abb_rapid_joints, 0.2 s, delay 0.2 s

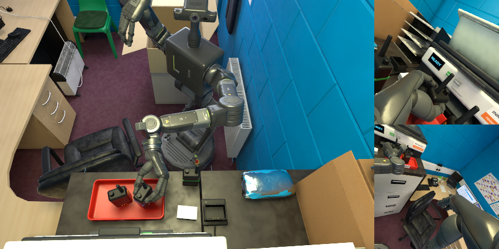R joints 154 4 -79 56 -73 115 -122, 304 10 261, 0 0 -100, 100 0 0, 96, tips 15 -12 123, 21 106 124, 4 106 125, -13 107 122, -28 104 102. L joints -53 142 62 76 38 -83 164, 665 411 107, 94 22 -25, 21 -97 -7, 28, tips 15 -25 124, 20 -68 125, 4 -67 125, -13 -66 122, -28 -65 109. Torso joints 395. Camera 705 613 796, -39 -35 -85, -69 72 2
T_ROB_R: MoveAbsJ [154.1,4.2,-78.5,56.0,-73.5,115.1,-121.8], vmax, fine, tool0;
T_ROB_R: g_MoveTo 96.0;
T_ROB_R: Set_thumb [14.9,-11.9,123.1];
T_ROB_R: Set_index [21.1,105.6,124.2];
T_ROB_R: Set_middle [3.9,106.2,125.3];
T_ROB_R: Set_ring [-12.6,106.7,121.6];
T_ROB_R: Set_little [-28.2,104.3,102.2];
T_ROB_L: MoveAbsJ [-53.4,142.4,61.8,76.0,37.9,-83.4,163.6], vmax, fine, tool0;
T_ROB_L: g_MoveTo 27.9;
T_ROB_L: Set_thumb [15.4,-24.5,124.1];
T_ROB_L: Set_index [20.0,-67.6,125.3];
T_ROB_L: Set_middle [3.9,-67.3,124.7];
T_ROB_L: Set_ring [-12.7,-66.3,121.9];
T_ROB_L: Set_little [-27.8,-65.3,108.8];
Set_torso [395.4];

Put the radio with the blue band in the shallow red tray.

T_ROB_R: MoveAbsJ [154.0,4.2,-78.6,56.0,-73.5,115.1,-121.9], vmax, fine, tool0;
T_ROB_L: MoveAbsJ [-54.6,141.8,61.0,77.8,36.9,-83.8,166.1], vmax, fine, tool0;
T_ROB_L: g_MoveTo 13.4;
T_ROB_L: Set_thumb [15.8,-56.7,112.1];
T_ROB_L: Set_index [19.9,-48.0,119.1];
T_ROB_L: Set_middle [4.8,-59.0,122.5];
T_ROB_L: Set_ring [-12.4,-61.8,120.1];
T_ROB_L: Set_little [-27.6,-63.9,108.5];
